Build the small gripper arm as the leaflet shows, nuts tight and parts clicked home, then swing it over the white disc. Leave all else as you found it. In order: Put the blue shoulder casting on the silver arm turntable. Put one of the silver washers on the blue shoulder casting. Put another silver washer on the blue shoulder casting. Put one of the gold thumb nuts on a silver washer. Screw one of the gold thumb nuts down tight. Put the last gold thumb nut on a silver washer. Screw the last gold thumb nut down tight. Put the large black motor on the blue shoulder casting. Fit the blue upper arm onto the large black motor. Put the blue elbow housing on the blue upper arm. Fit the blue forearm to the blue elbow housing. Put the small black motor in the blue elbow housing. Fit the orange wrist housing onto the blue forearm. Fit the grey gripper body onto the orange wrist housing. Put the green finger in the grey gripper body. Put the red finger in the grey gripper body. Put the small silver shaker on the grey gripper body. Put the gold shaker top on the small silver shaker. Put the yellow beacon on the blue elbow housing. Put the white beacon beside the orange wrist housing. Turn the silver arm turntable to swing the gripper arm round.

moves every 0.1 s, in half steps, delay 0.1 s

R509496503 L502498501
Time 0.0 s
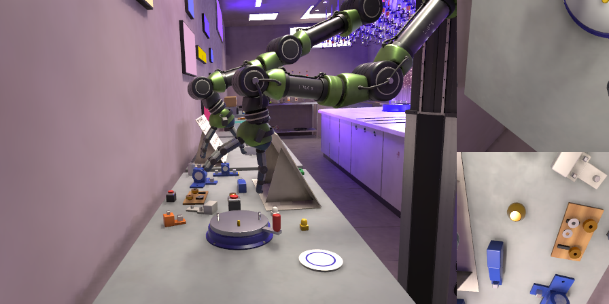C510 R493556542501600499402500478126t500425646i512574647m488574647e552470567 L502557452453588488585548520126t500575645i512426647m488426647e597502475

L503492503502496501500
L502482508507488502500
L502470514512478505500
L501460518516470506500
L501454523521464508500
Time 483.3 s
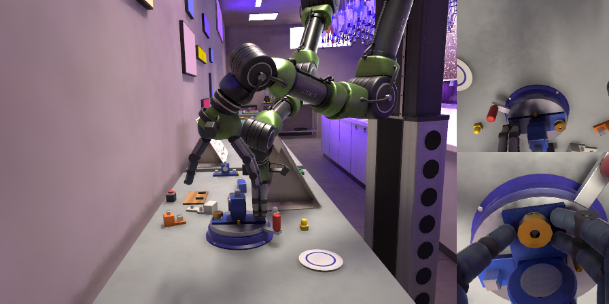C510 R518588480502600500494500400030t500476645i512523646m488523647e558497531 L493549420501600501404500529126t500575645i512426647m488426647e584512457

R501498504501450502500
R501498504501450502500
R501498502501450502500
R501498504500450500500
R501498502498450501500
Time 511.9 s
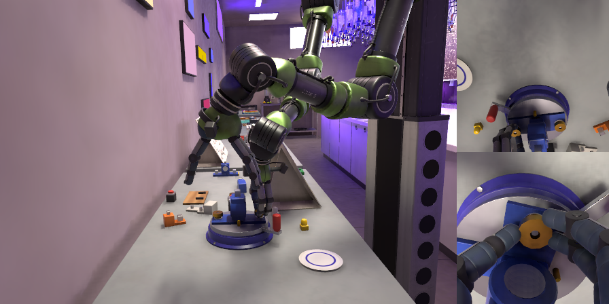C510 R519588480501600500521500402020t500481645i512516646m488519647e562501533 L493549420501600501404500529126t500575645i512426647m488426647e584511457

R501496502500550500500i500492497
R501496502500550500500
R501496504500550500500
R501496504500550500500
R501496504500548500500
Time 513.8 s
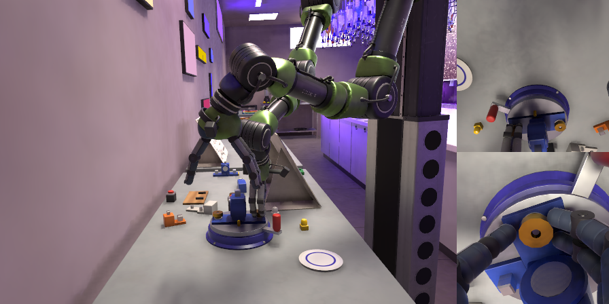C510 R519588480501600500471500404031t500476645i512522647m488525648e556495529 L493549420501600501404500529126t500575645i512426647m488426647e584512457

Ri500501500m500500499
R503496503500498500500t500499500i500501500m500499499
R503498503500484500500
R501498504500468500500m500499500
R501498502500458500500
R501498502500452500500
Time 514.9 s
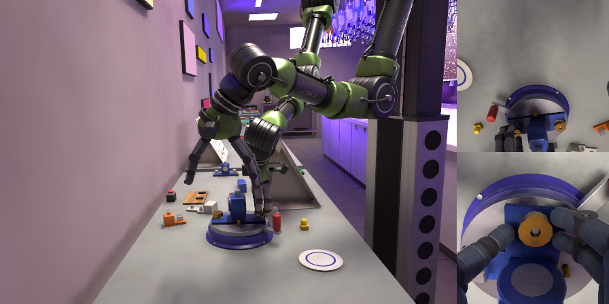C510 R518588480502600501519500402032t500475645i512523647m488524647e561500533 L494549420501600501404500529126t500575645i512426647m488426647e584512457

R502498501499450502500
R501498502499450502500
R503500503501454502500
R503498503500466500500
R503500503
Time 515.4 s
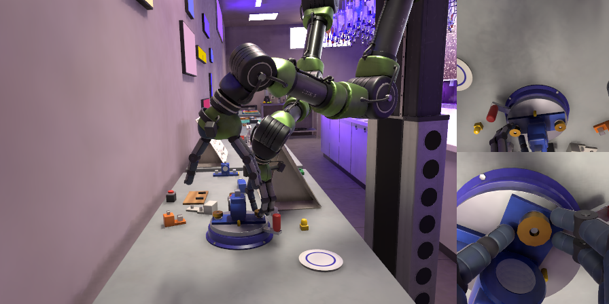C510 R518588480501600501550500414032t500475645i512523647m488524647e566504537 L494549420501600501404500529126t500575645i512426647m488426647e584512457

hold
hold
hold
Rt500504500i500495500m500495500
Rt500505500
Ri500495500m500494500
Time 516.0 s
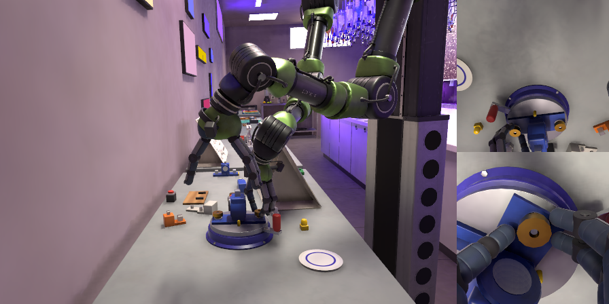C510 R518588480501600501553500415028t500477645i512521647m488522647e566504538 L493549420501600501404500529126t500575645i512426647m488426647e584511457

Rt500505500i500495500m500494500
R501498502500502500500t500499500i500495500m500499500
R501498504500516500500t500501500i500499500m500498499
R501498504500532500500t500505498i500497498m500495498
R501498504500544500500t500509497i500495498m500492498
R501496502500548500500m500492498
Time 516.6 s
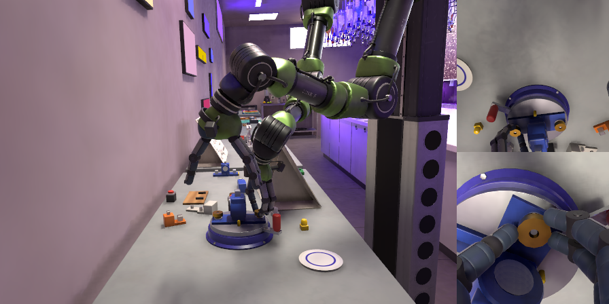C510 R518588480501600501544500410022t500480645i512517647m488519647e564503536 L494549420501600501404500529126t500575645i512426647m488426647e584512457

R502496501500550500500i500494498
R503496503500550500500t500508498
R501496504500550500500
R501496504500550500500t500507498
R501496504500550500500
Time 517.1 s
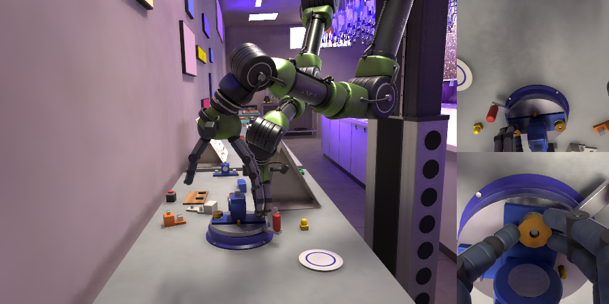C510 R518588480501600500514500401020t500481645i512517647m488519647e561500533 L493549420501600501404500529126t500575645i512426647m488426647e584512457

R503498503500550500500
R502498501500550500500t500509497i500493498m500491497
R501498502500548500500t500507497i500494498m500492497
R501498502500534500500
hold
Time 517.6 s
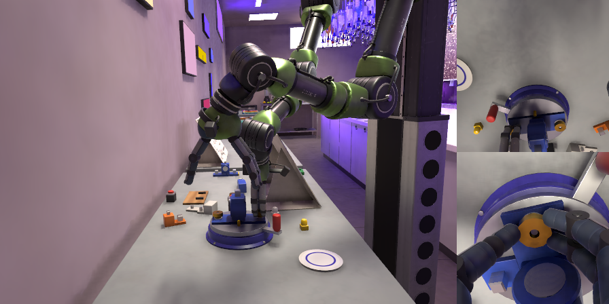C510 R519588480501600500476500403020t500481645i512517646m488518647e556495529 L493549420501600501404500529126t500575645i512426647m488426647e584512457

Rt500509497i500494498m500492497
Rt500507498i500495498m500493498
Rt500508498i500494498
Rt500507498i500495498
Rt500504499i500498499m500497499
Rt500500499i500500501m500499500
Rt500499500i500501500m500501500
Rt500497500i500503500m500503500
Rt500497500i500504500m500504500
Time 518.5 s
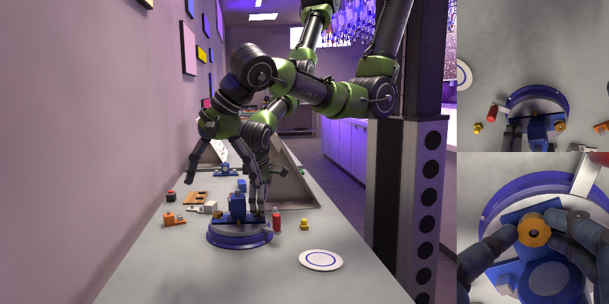C510 R518588480501600500471500404023t500479645i512518647m488519647e556495529 L494549420501600501404500529126t500575645i512426647m488426647e584512457

Ri500503500
R503498503t500499500i500502500
Ri500503500
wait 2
R503498503500492500500
R501498504500476500500t500499501
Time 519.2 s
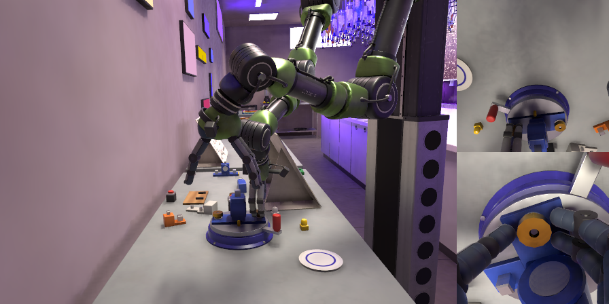C510 R518588480501600500471500404030t500476645i512523647m488523647e556495529 L494549420501600501404500529126t500575645i512426647m488426647e584512457

R501498504500462500500
R499498504500454500500
R501498504500452500500
R501498504500450500500
R502498501500450500500
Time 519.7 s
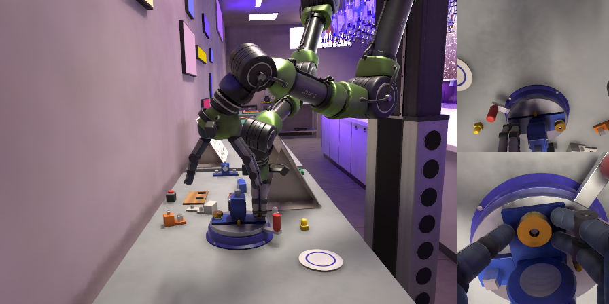C510 R518588480502600500494500400031t500475646i512523647m488523647e558497530 L493549420501600501404500529126t500575645i512426647m488426647e584512457

R501498502500450500500
R501500504501450502500
R501498504499450502500
R501498504499450502500
R501496504498450501500
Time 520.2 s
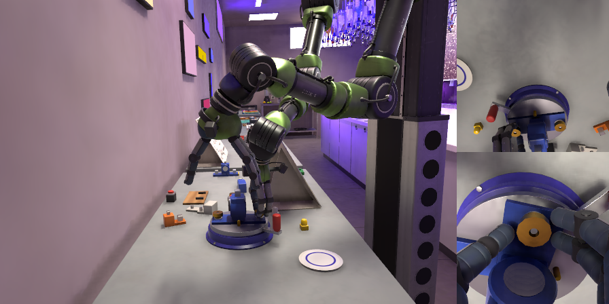C510 R518588480501600501533500406031t500475646i512523647m488523647e564502535 L493549420501600501404500529126t500575645i512426647m488426647e584512457

R501498504500460500500
R501498502500474500500
hold
hold
hold
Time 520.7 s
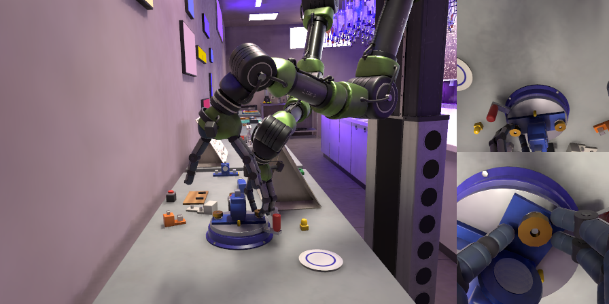C510 R518588480501600501553500415031t500475646i512523647m488523647e566504538 L494549420501600501404500529126t500575645i512426647m488426647e584511457

hold
R503502503t500506500i500495500m500494500
R503504503500504500500
R502504501500516500500t500507500i500495500m500494500
R501502502500532500500i500494500m500499500
R501500502500542500500t500501499i500495500m500500499
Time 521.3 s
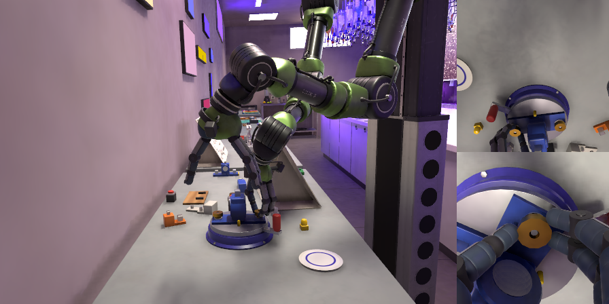C510 R518588480501600501551500414023t500480646i512519647m488519647e565504537 L494549420501600501404500529126t500575645i512426647m488426647e584511457

R501500504500548500500t500505498i500498499m500495498
R501500504500550500500t500509497i500495498m500492498
R503500503500550500500t500514495i500493497m500489497
R502498501500550500500t500511496m500491497
R502498501500550500500t500511496
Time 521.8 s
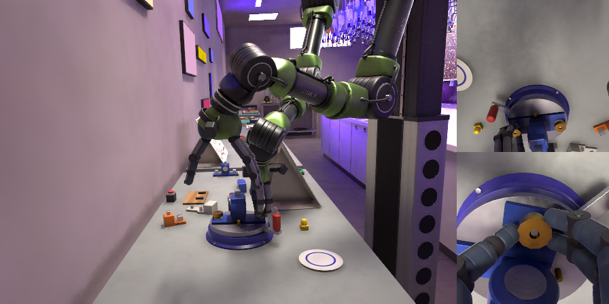C510 R518588480501600500518500402020t500481646i512518647m488518647e561499532 L493549420501600501404500529126t500575645i512426647m488426647e584511457

R502496501500550500500t500512496i500492497m500491497
R503496503500550500500
R502498501500550500500
R502498501500548500500
R502498501500534500500
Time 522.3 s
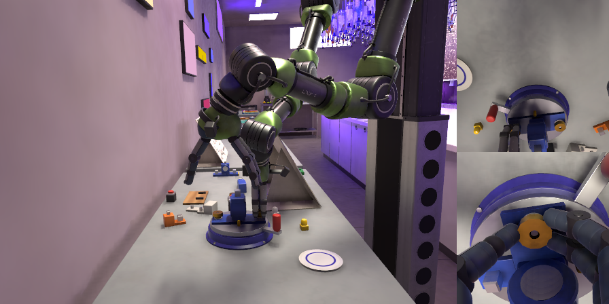C510 R518588480501600500486500401020t500481646i512517646m488518647e557496529 L493549420501600501404500529126t500575645i512426647m488426647e584512457

hold
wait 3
Rt500509497i500494498m500493498
Rt500503499i500498499m500498499
Rt500499500i500501500m500501500
Rt500498500i500502500m500502500
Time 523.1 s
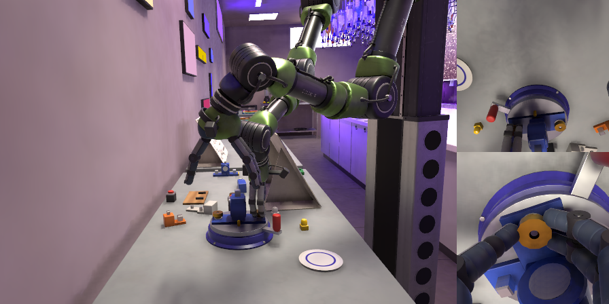C510 R518588480501600500471500404022t500480646i512518646m488518647e555494528 L494549420501600501404500529126t500575645i512426647m488426647e584512457

Rt500497500i500503500m500503500
Rt500496500i500505500m500505500
Ri500504500m500504500
hold
R502498506500498500500
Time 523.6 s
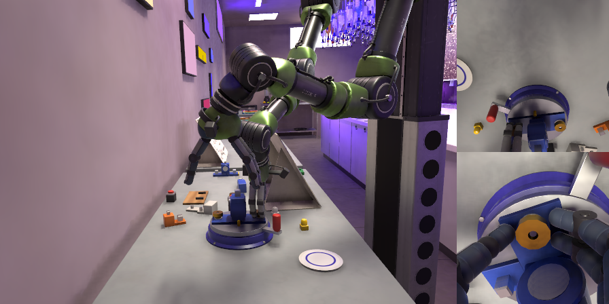C510 R518588480501600500471500404031t500475646i512523646m488523647e555494528 L494549420501600501404500529126t500575645i512426647m488426647e584512457

R502498506500486500500
R502498506500470500500
R502498506500458500500
R503498503500452500500
R503496503500450500500
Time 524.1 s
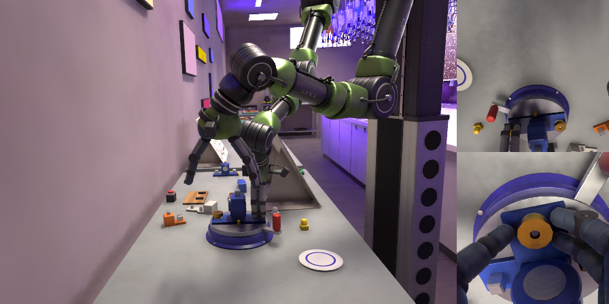C510 R518588480502600500491500400032t500475646i512523646m488524647e557496530 L493549420501600501404500529126t500575645i512426647m488426647e584512457

R501496504500450500500
R501498504498450501500
R501500504498450501500
R501500504501450502500
R501498502501450502500
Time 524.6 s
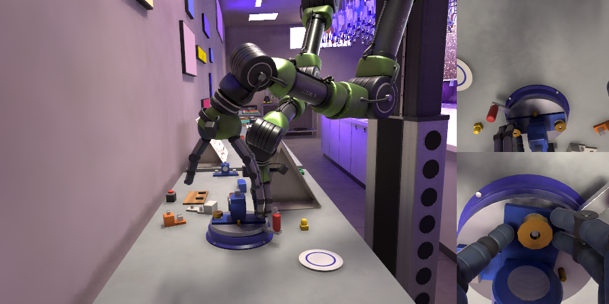C510 R518588480502600500523500403032t500475646i512523646m488524647e561500533 L493549420501600501404500529126t500575645i512426647m488426647e584512457

R501498502501450502500
R501498504500452500500
R501498504500466500500
hold
hold
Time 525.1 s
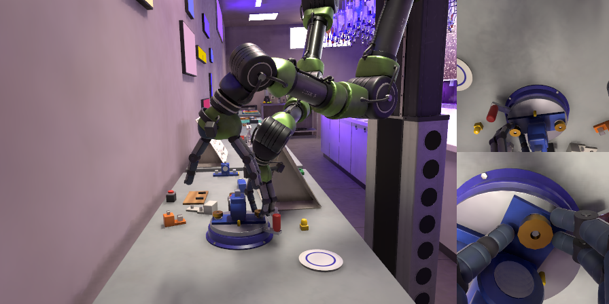C510 R518588480501600501552500414032t500475646i512523646m488524647e565504537 L494549420501600501404500529126t500575645i512426647m488426647e584512457

hold
hold
Rt500505500i500497501m500495500
Rt500506500i500496501m500494500
Rt500506500i500495500
Rt500506500i500494500m500499500
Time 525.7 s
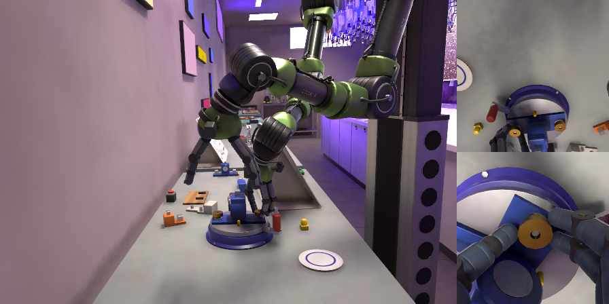C510 R518588480501600501553500415024t500480646i512520647m488521647e566504538 L494549420501600501404500529126t500575645i512426647m488426647e584511457

Rt500501499i500494499m500500499
Rt500502499i500499499m500497499
Rt500506498i500496498m500493498
Rt500510497i500494498m500491498
R501498504498502501500
R502498501498516501500
R502498501500530500500i500494498
R502498501500542500500i500493498
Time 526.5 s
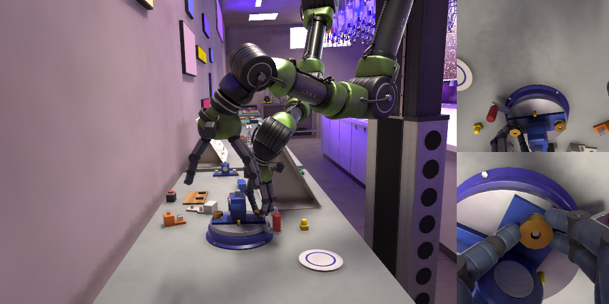C510 R518588480501600501549500413020t500482646i512518647m488520647e565504537 L493549420501600501404500529126t500575645i512426647m488426647e584512457

R502498501500548500500t500509497m500491498
R502496501500550500500
R502496501500550500500
R502498501500550500500t500511496m500491497
R501498502500550500500i500492498
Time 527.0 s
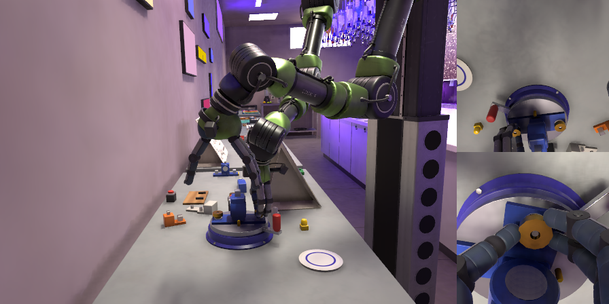C510 R518588480501600500518500402020t500481646i512517647m488519647e561499532 L493549420501600501404500529126t500575645i512426647m488426647e584512457

R502498501500550500500i500492497m500490496
R503496503500550500500
R502498501500550500500m500491497
R502498501500548500500
R502498501500534500500
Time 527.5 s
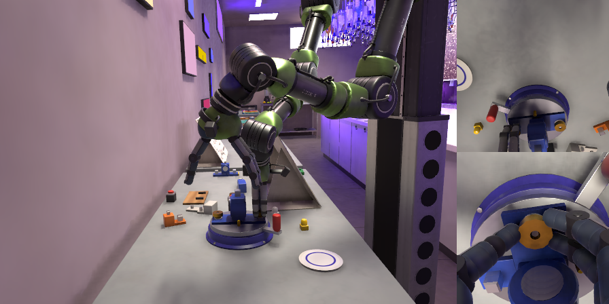C510 R519588480501600500482500402020t500481646i512517646m488519647e556495529 L493549420501600501404500529126t500575645i512426647m488426647e584512457

hold
hold
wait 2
Rt500509497i500495498m500493498
Rt500503499i500498499m500498499
Rt500499500i500501500m500501500
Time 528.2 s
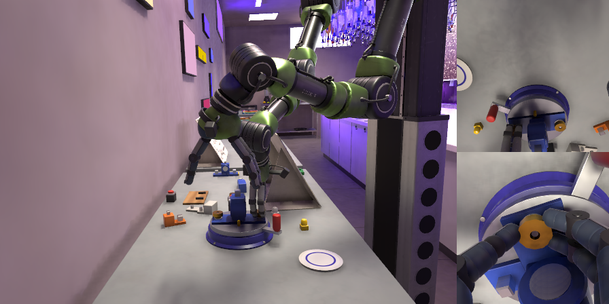C510 R519588480501600500471500404022t500480646i512517646m488520647e555494529 L494549420501600501404500529126t500575645i512426647m488426647e584512457

Rt500498500i500502500m500502500
Rt500497500i500503500m500503500
Rt500496500i500505500m500504500
Ri500504500
hold
hold
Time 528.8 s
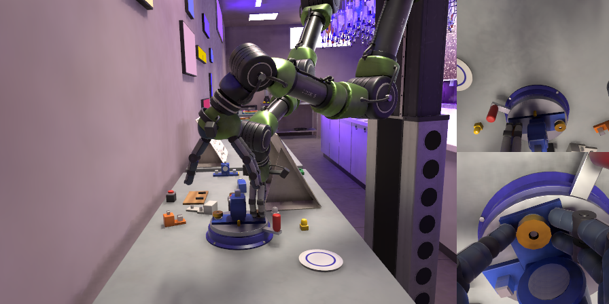C510 R519588480501600500471500404031t500476646i512523646m488524647e555494528 L493549420501600501404500529126t500575645i512426647m488426647e584512457

R501498504500486500500i500501500m500499500
R501498504500470500500m500499500
R501498504500456500500
R501498504500452500500
R501498504500450500500
R501498504500450500500
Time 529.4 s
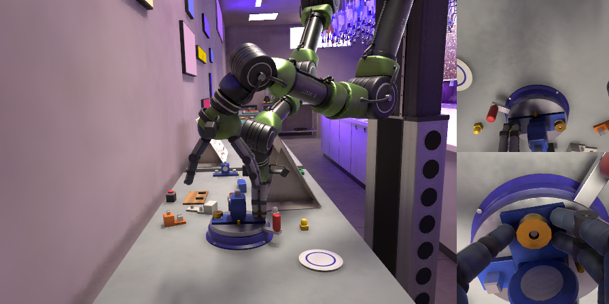C510 R518588480501600500494500400031t500475646i512523646m488523647e558497530 L494549420501600501404500529126t500575645i512426647m488426647e584512457

R501498504500450500500
R501496504500450500500
R501498504500450500500
R501498502499450502500
R501500502499450502500
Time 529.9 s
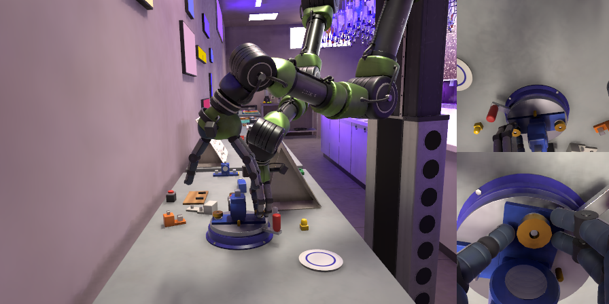C510 R518588480502600501530500405031t500475646i512523646m488523647e563501534 L493549420501600501404500529126t500575645i512426647m488426647e584512457

R501500502499454502500
R501500502500466500500
hold
hold
R502498501
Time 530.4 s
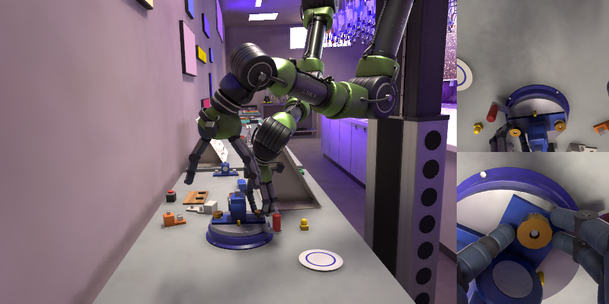C510 R518588480501600501553500415031t500475646i512523646m488523647e566504537 L494549420501600501404500529126t500575645i512426647m488426647e584511457

hold
hold
Rt500506500i500495500m500494500
hold
Rt500506500m500494500
Rt500501499i500495500m500499499
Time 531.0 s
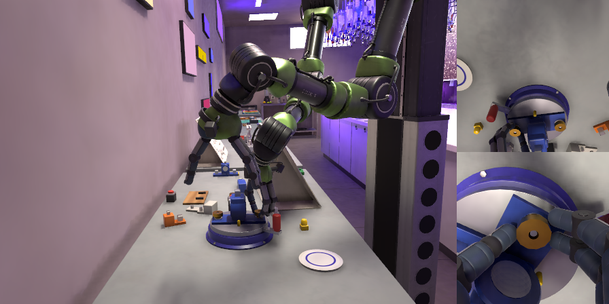C510 R518588480501600501553500415024t500479646i512520647m488520647e566504537 L494549420501600501404500529126t500575645i512426647m488426647e584512457

R501498504500508500500i500495500m500499499
R501498504500524500500i500495500
R501498504500538500500t500506499i500499499m500495499
R501498504500546500500t500510497i500497498m500493498
R501498502500550500500t500509498
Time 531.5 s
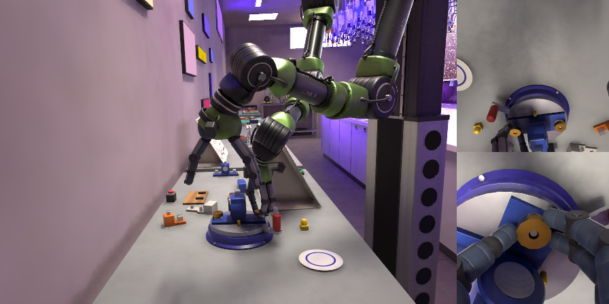C510 R518588480501600501541500409022t500480646i512517647m488519647e564502535 L494549420501600501404500529126t500575645i512426647m488426647e584511457

R501498502500550500500i500495498m500493498
R501496502500550500500t500509497i500494498m500492498
R502496501500550500500t500510497i500493498
R502496501500550500500t500511496m500491497
R501496502500550500500i500492497m500490497
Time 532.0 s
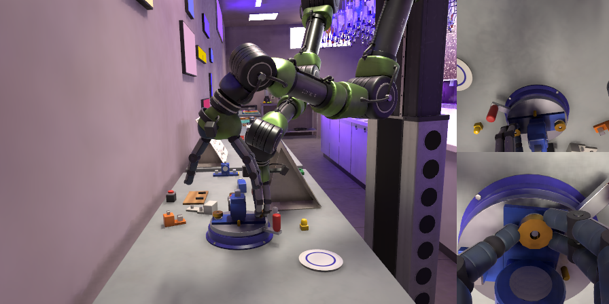C510 R518588480501600500510500401020t500481645i512517646m488519647e560499531 L493549420501600501404500529126t500575645i512426647m488426647e584512457

R501496504500550500500
R503496503500550500500
R503496503500542500500m500491497
hold
hold
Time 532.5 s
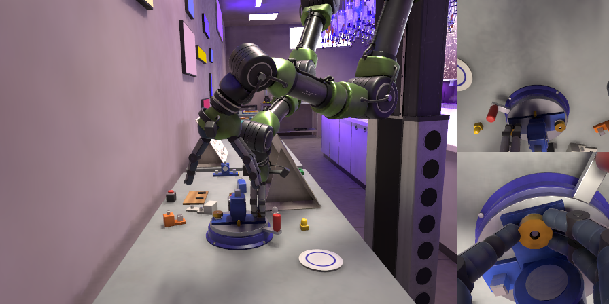C510 R519588480501600500476500403020t500481645i512517646m488519647e556495529 L493549420501600501404500529126t500575645i512426647m488426647e584512457

hold
R501496504500502500500
hold
hold
Rt500508497i500494498m500493498
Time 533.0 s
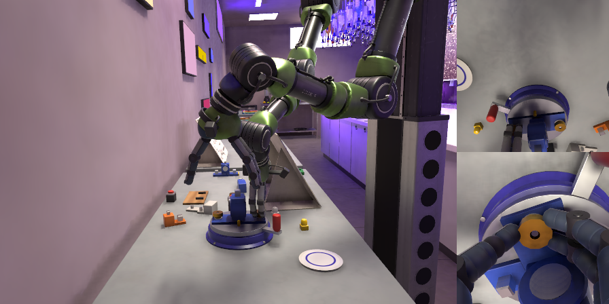C510 R519588480501600500471501404020t500481645i512517646m488519647e555494528 L494549420501600501404500529126t500575645i512426647m488426647e584512457

Rt500503499i500498499m500498499
Rt500499500i500501500m500501500
Rt500498500i500502500m500502500
Rt500497500i500503500m500503500
Rt500496500i500504500m500504500
Rt500497500m500503500
hold
R503500503498498501500
R503500503498484501500i500501500
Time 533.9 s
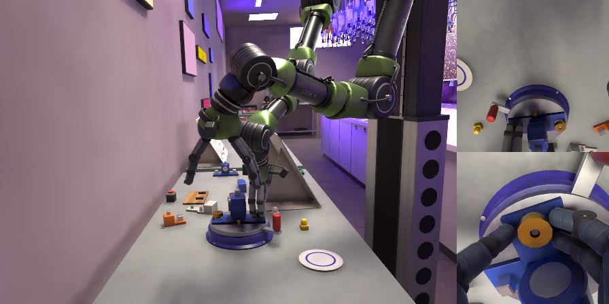C510 R518588480501600500471501404030t500476646i512522646m488524647e555494529 L493549420501600501404500529126t500575645i512426647m488426647e584512457

R503500503500468500500
R501498502500456500500
R501498502500452500500
R501496502500450500500
R501498504500450500500
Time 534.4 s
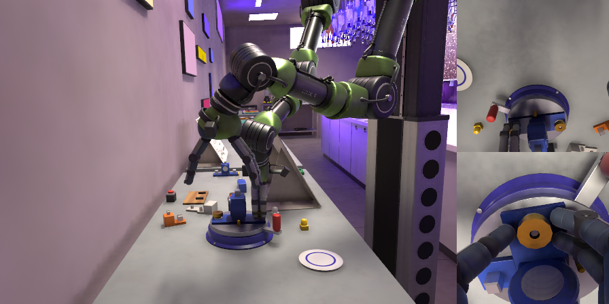C510 R518588480502600500491500400031t500476645i512523647m488524647e558496530 L494549420501600501404500529126t500575645i512426647m488426647e584512457

R501498504501450502500
R503500503501450502500
R503500503501450502500
R501498502498450501500
R501498504500452500500
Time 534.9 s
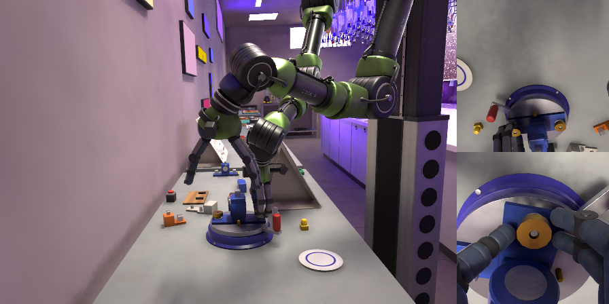C510 R518588480501600501527500404031t500476645i512523647m488524647e562500533 L494549420501600501404500529126t500575645i512426647m488426647e584512457

R501498504500454500500
R502500501500466500500
hold
hold
R501498502
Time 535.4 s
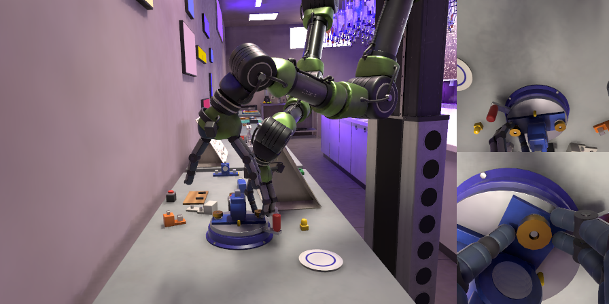C510 R518589480502600501552500415031t500476645i512523647m488524647e565504537 L494549420501600501404500529126t500575645i512426647m488426647e584511457

hold
R501498504
hold
Rt500505500i500495500m500494500
hold
Rt500505500i500495500m500494500
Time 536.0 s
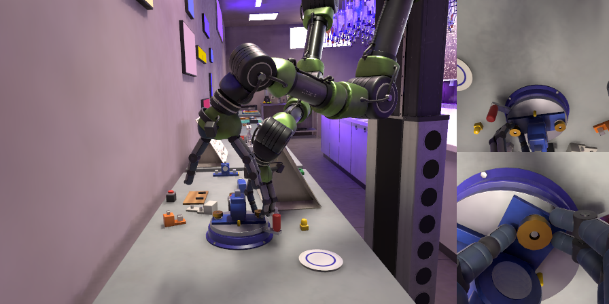C510 R518589480501600501553500415025t500479646i512520647m488521647e566504537 L493549420501600501404500529126t500575645i512426647m488426647e584512457

Ri500495500m500499499
R501498502500508500500t500500499i500495500
R501498502500524500500i500498500
R501498502500538500500t500505499i500498499m500494499
R501498504501546502500t500510497i500496498m500492498
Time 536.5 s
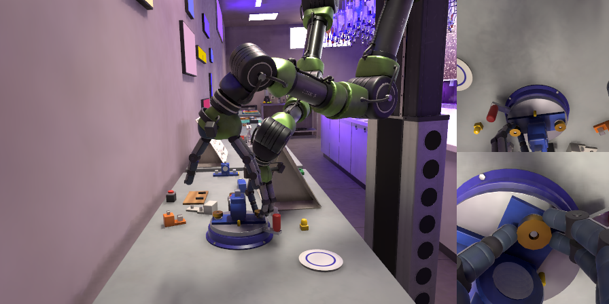C510 R518589480501600501544500410023t500479645i512517647m488520646e564503536 L494549420501600501404500529126t500575645i512426647m488426647e584512457

R501498502500548500500t500511497i500494498m500492498
R502498501500550500500i500493498m500492498
R502498501500550500500t500511496i500492497m500491497
R502498501500550500500
R501496502500550500500
